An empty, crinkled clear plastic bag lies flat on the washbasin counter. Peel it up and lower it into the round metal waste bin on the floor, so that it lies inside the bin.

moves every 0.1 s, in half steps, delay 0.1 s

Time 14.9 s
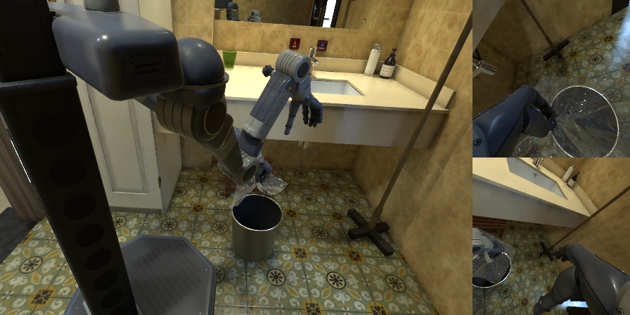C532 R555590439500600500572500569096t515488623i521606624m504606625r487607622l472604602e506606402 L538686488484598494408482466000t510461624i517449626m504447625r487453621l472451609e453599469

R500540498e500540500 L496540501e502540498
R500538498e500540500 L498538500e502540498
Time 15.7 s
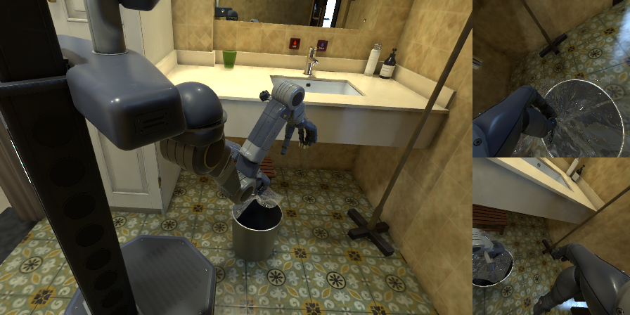C532 R555607439500600500572500569096t515488623i521606624m504606625r487607622l472604602e506622402 L538704488484598494408482466000t510461624i517449626m504447625r487453621l472451609e453615469

R500540500e500540500 L498540498e504538497
R498540498e500542498 L498540500e504538497
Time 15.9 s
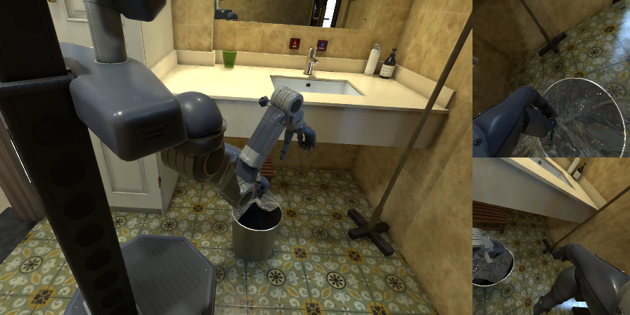C532 R555613439500600500572500569096t515488623i521606624m504606625r487607622l472604602e506629402 L538709488484598494408482466000t510461624i517449626m504447625r487453621l472451609e453622469

R498538498e500540500 L500538500e502540500
R498538498e502540502 L500536498e500542500
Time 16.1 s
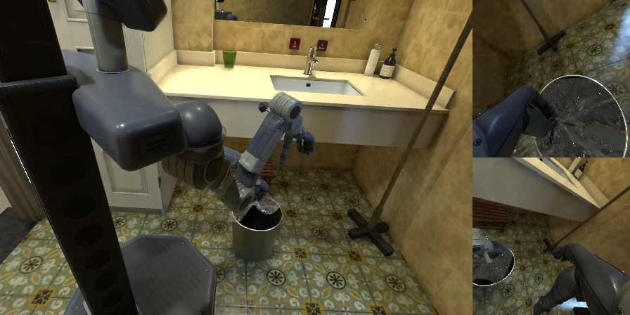C532 R555617439500600500572500569096t515488623i521606624m504606625r487607622l472604602e506633402 L538714488483598494408482466000t510461624i517449626m504447625r487453621l472451609e453626469

R498542500e500542500 L498540498e502540498
R500540500e500542498 L498540500e504540497
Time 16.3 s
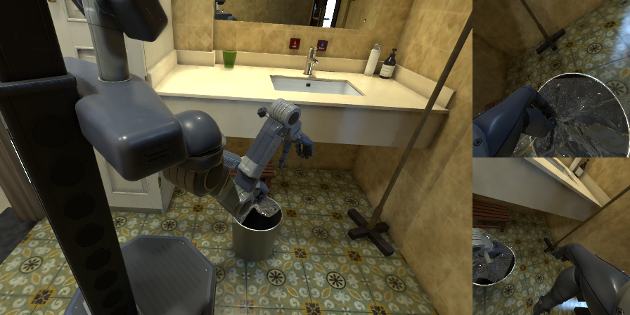C532 R555622439500600500572500569096t515488623i521606624m504606625r487607622l472604602e506638401 L538718488484598494408482466000t510461624i517449626m504447625r487453621l472451609e453631469

R500538500e500540500 L498538500e502540500
R498538498e500540502 L498536498e500540500
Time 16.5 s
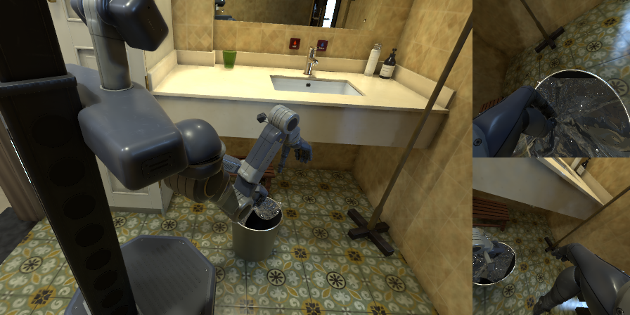C532 R555626439500600500572500569096t515488623i521606624m504606625r487607622l472604602e506642402 L538723488483598494408482466000t510461624i517449626m504447625r487453621l472451609e453635469

R498538498e500540500 L498538498e500540500
R500540498e500542500 L498540498e504540497
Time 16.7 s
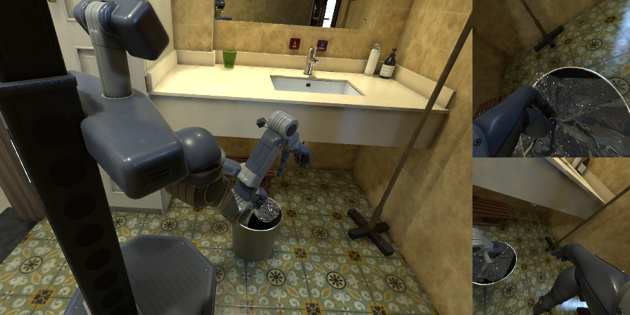C532 R555630439500600500572500569096t515488623i521606624m504606625r487607622l472604602e506646402 L538727488483598494408482466000t510461624i517449626m504447625r487453621l472451609e453640469

R500540500e500540500 L498540500e504538497
R498538500e500540500 L500538500e502538500
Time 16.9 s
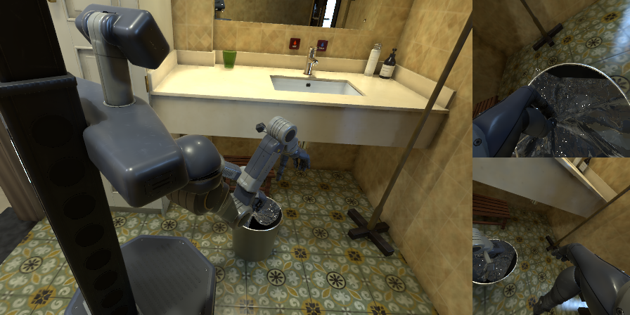C532 R555634439500600500572500569096t515488623i521606624m504606625r487607622l472604602e506649402 L538730488483598494408482466000t510461624i517449626m504447625r487453621l472451609e453642469

R498538500e500540500 L500538498e502540500
R500536498e500540502 L500536498e500542500
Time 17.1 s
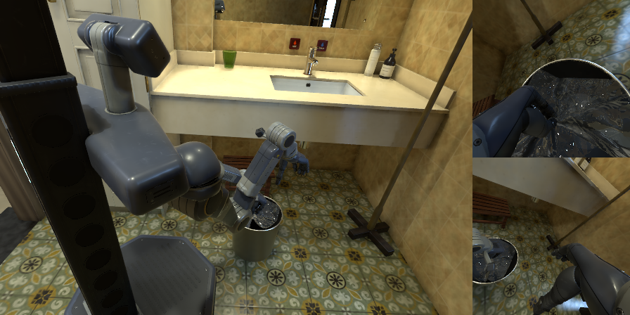C532 R555639439500600500572500569096t515488623i521606624m504606625r487607622l472604602e506655402 L538736488484598494408482466000t510461624i517449626m504447625r487453621l472451609e453648469

R500538498e500540502 L498538498e500542500
R498542500e500544498 L498542500e502540498
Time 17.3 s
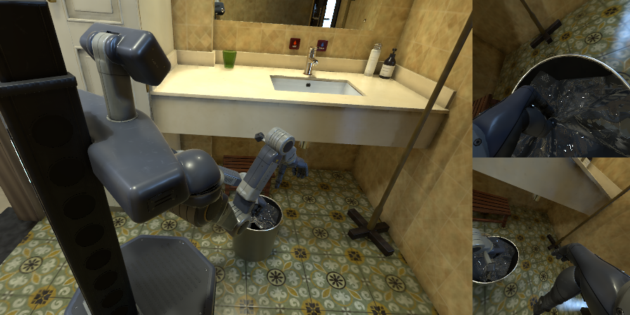C532 R555644439500600500572500569096t515488623i521606624m504606625r487607622l472604602e506660402 L538740488484598494408482466000t510461624i517449626m504447625r487453621l472451609e453653469

R498542500e500542498 L498542500r500500501e502540500
R500542498e500542500 L498540498e502542500
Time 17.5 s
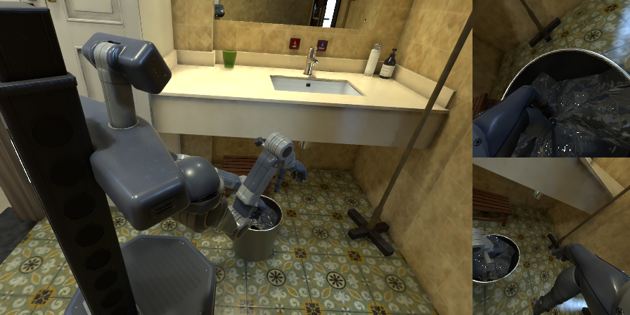C532 R555648439500600500572500569096t515488623i521606624m504606625r487607622l472604602e506664402 L538745488483598494408482466000t510461624i517449626m504447625r487454621l472451609e453657469

R500538498e500540502 L498536498e498542500
R498536500e500540502 L498536500e500540500
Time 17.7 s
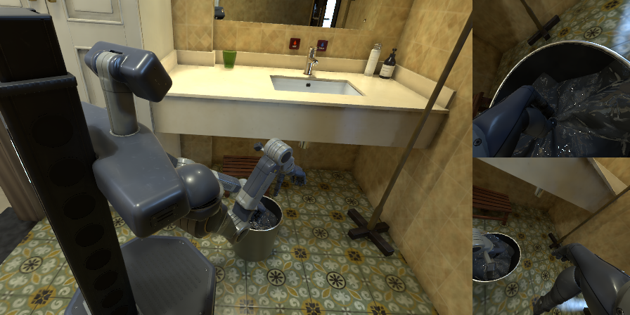C532 R555653439500600500572500569096t515488623i521606624m504606625r487607622l472604602e506669402 L538749488483598494408482466000t510461624i517449626m504447625r487454621l472451609e453662469

R498538500e500540500 L500538500e502540500
R498540500e500542500 L500540500e504540497
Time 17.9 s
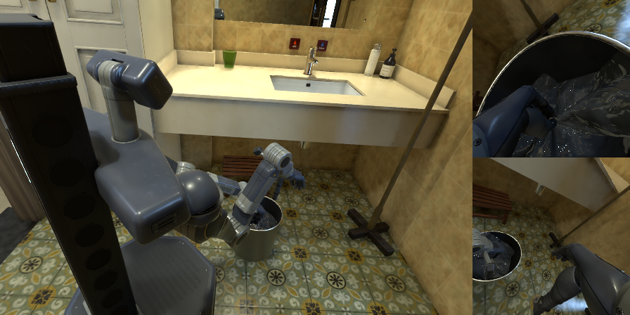C532 R555657439500600500572500569096t515488623i521606624m504606625r487607622l472604602e506673402 L538753488483598494408482466000t510461624i517449626m504447625r487454621l472451609e453666469

R500540500e500542500 L498540500e502540500
R500538500e502540500 L498536500e498540500
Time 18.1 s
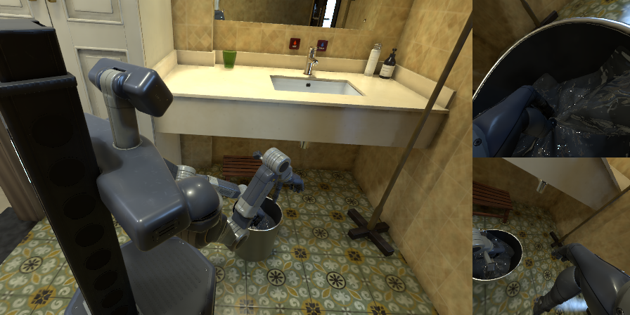C532 R555662439500600500572500569096t515488623i521606624m504606625r487607622l472604602e506678402 L538758488483598494408482466000t510461624i517449626m504447625r487454621l472451609e453671469

R500532498e503536504 L500532498e496542503
R498526498e505532507 L498528498e493542505
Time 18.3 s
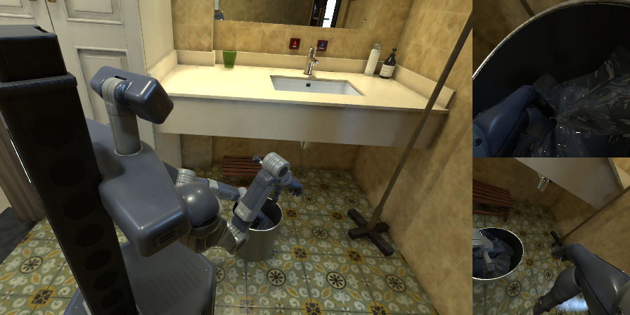C532 R555665439500600500572500569096t515488623i521606624m504606625r487607622l472604602e506680402 L538761488484598494408482466000t510461624i517449626m504447625r487454621l472451609e453673469

R498520500e505526503 L498520500e497532505
R500514500e502516500 L500512500e500516500
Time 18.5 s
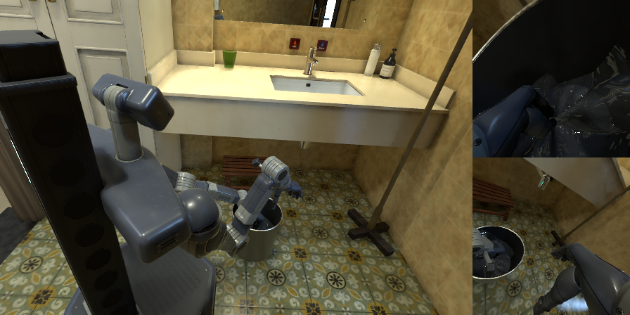C532 R555669439500600500572500569096t515488623i521606624m504606625r487607622l472604602e507685403 L538765488483598494408482465000t510461624i517449626m504447625r487454621l472451609e452679470

R500508498e498508498 L500504498e504506497
Le502502498
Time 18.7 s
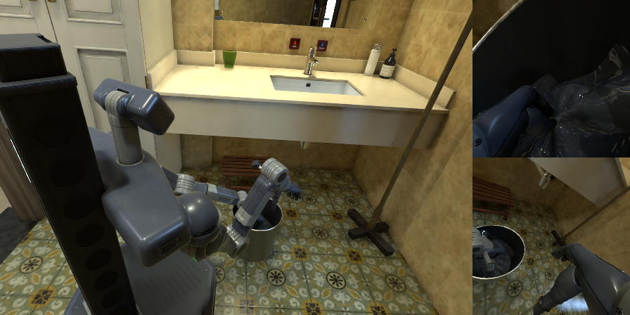C532 R555670439500600500572500569096t515488623i521606624m504606625r487607622l472604602e507685403 L538766488484598494408482466000t510461624i517449626m504447625r487454621l472451609e452680470

hold
hold
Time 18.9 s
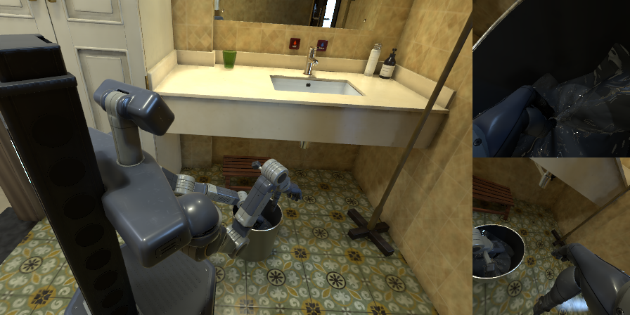C532 R555670439500600500572500569096t515488623i521606624m504606625r487607622l472604602e507685403 L538766488484598494408482466000t510461624i517449626m504447625r487454621l472451609e452680470

L500498500t506483494i503513495m500502498r500496501l499497501
L500496500t505502499i504496500m500488501r499484502l496486503
L498494500t504523501i503473501m500475501r498468502l498470502
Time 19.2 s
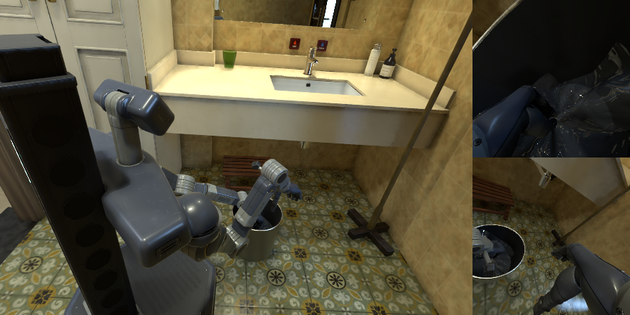C532 R555670439500600500572500569096t515488623i521606624m504606625r487607622l472604602e506685403 L538766488484598494408482466000t513461623i521448626m504446624r487450622l471447611e452680470

L498494500t502531501i500467500m500471501r500468501l500469500
L498494500t501528501i500472499r501480499l502477497
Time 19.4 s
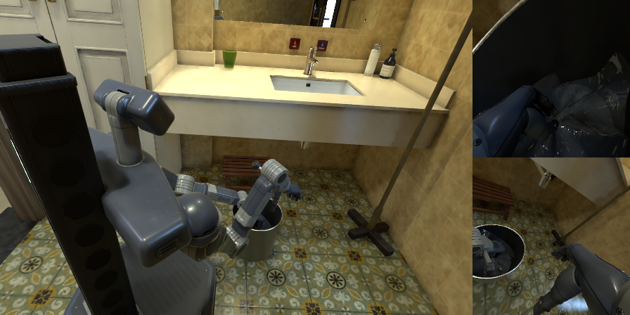C532 R555670439500600500572500569096t515488623i521606624m504606625r487607622l472604602e506686403 L538766488483598494408482466037t515479625i521428627m504425626r486426624l470424612e451680471

L500492498t500514499m500489499r502490498l502490498
L498484498r501494498l502494498
